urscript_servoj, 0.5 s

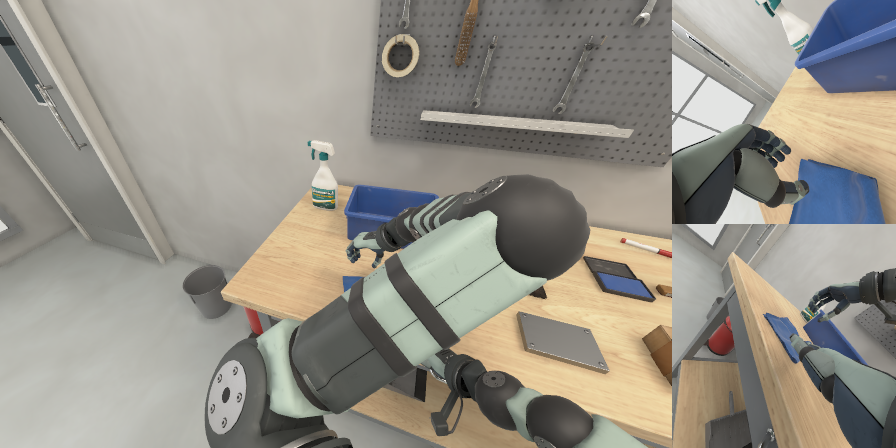R joints 96 -5 70 93 20 5 -76, 360 241 12, -3 23 -97, 10 97 22, 25, tips 46 87 63, 23 121 81, 4 128 86, -15 123 80. L joints 132 -13 -45 112 1 -35 91, 372 482 100, -1 5 -100, 48 -88 -5, 38, tips 12 -14 104, 17 -65 105, 3 -65 105, -10 -65 102. Torso joints 735. Camera 92 80 583, 35 72 -60, 90 -43 0
servoj([1.6719, -0.0888, 1.2168, 1.6193, 0.3471, 0.0857, -1.3256]) # right
rq_move(176) # right
set_thumb([0.046, 0.087, 0.063]) # right
set_index([0.023, 0.121, 0.081]) # right
set_middle([0.004, 0.128, 0.086]) # right
set_ring([-0.015, 0.123, 0.080]) # right
servoj([2.3047, -0.2199, -0.7779, 1.9589, 0.0193, -0.6125, 1.5906]) # left
rq_move(136) # left
set_thumb([0.012, -0.014, 0.104]) # left
set_index([0.017, -0.065, 0.105]) # left
set_middle([0.003, -0.065, 0.105]) # left
set_ring([-0.010, -0.065, 0.102]) # left
set_torso([0.735])

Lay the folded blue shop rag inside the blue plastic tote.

rq_move(177) # right
set_thumb([0.047, 0.087, 0.062]) # right
set_index([0.023, 0.121, 0.082]) # right
set_middle([0.003, 0.128, 0.087]) # right
set_ring([-0.015, 0.123, 0.081]) # right
servoj([2.2551, -0.0774, -0.6463, 1.8931, 0.0901, -0.8535, 2.0268]) # left
set_thumb([0.013, -0.014, 0.104]) # left
